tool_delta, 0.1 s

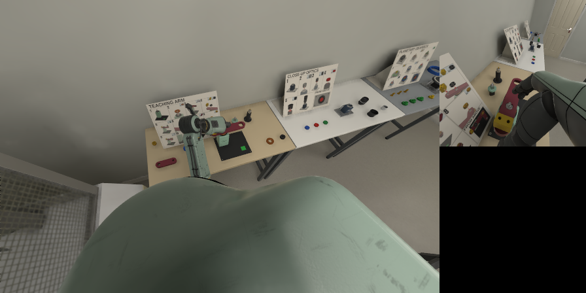R -32 656 501, -13 91 40, 96 2 28, 115, tips 19 -13 147, 30 125 149, 8 123 150, -13 49 80. Base. Head -34 60. Camera 873, 0 87 50, 100 0 0

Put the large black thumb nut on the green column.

Rt500503500i500500500m500501499r500500499 B500500500 E501500
